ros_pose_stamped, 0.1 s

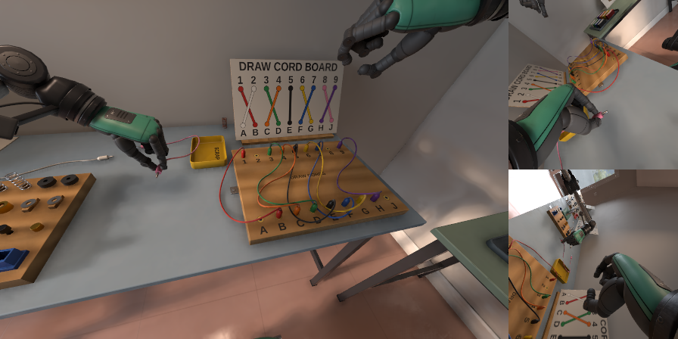R 505 -244 1101, 54 28 -79, -1 95 32, 13, tips 17 27 107, 17 67 107, 7 44 74, -10 40 66, -21 39 60. L 535 127 896, 5 -12 -99, 6 99 -12, 1, tips 14 -35 125, 16 -56 126, 6 -45 63, -10 -43 56, -22 -42 51. Base. Camera 214 -18 1166, 71 -18 -68, -19 -98 6
right_pose: {position: {x: 0.5052, y: -0.2443, z: 1.1008}, orientation: {x: 0.041, y: 0.945, z: 0.160, w: 0.281}}
right_gripper: {position: 0.0135}
right_thumb: {thumb_x: 0.0174, thumb_y: 0.0270, thumb_z: 0.1067}
right_index: {index_x: 0.0173, index_y: 0.0671, index_z: 0.1074}
right_middle: {middle_x: 0.0066, middle_y: 0.0439, middle_z: 0.0738}
right_ring: {ring_x: -0.0095, ring_y: 0.0402, ring_z: 0.0658}
right_little: {little_x: -0.0211, little_y: 0.0393, little_z: 0.0597}
left_pose: {position: {x: 0.5351, y: 0.1272, z: 0.8961}, orientation: {x: 0.028, y: 0.997, z: -0.061, w: 0.026}}
left_gripper: {position: 0.0006}
left_thumb: {thumb_x: 0.0143, thumb_y: -0.0351, thumb_z: 0.1251}
left_index: {index_x: 0.0159, index_y: -0.0562, index_z: 0.1264}
left_middle: {middle_x: 0.0062, middle_y: -0.0452, middle_z: 0.0625}
left_ring: {ring_x: -0.0103, ring_y: -0.0427, ring_z: 0.0557}
left_little: {little_x: -0.0219, little_y: -0.0418, little_z: 0.0509}
base: {forward: 0.0000, left: 0.0000, turn_left: 0.000}

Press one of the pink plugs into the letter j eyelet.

right_pose: {position: {x: 0.5052, y: -0.2444, z: 1.1009}, orientation: {x: 0.041, y: 0.945, z: 0.160, w: 0.281}}
right_gripper: {position: 0.0136}
right_thumb: {thumb_x: 0.0174, thumb_y: 0.0264, thumb_z: 0.1064}
right_index: {index_x: 0.0174, index_y: 0.0673, index_z: 0.1074}
right_middle: {middle_x: 0.0066, middle_y: 0.0431, middle_z: 0.0731}
right_ring: {ring_x: -0.0096, ring_y: 0.0402, ring_z: 0.0656}
right_little: {little_x: -0.0213, little_y: 0.0394, little_z: 0.0595}
left_pose: {position: {x: 0.5302, y: 0.1666, z: 0.8676}, orientation: {x: 0.133, y: 0.991, z: -0.032, w: 0.016}}
left_gripper: {position: 0.0002}
left_thumb: {thumb_x: 0.0159, thumb_y: -0.0496, thumb_z: 0.1207}
left_index: {index_x: 0.0187, index_y: -0.0412, index_z: 0.1216}
left_middle: {middle_x: 0.0061, middle_y: -0.0452, middle_z: 0.0624}
left_ring: {ring_x: -0.0106, ring_y: -0.0431, ring_z: 0.0555}
left_little: {little_x: -0.0215, little_y: -0.0417, little_z: 0.0509}
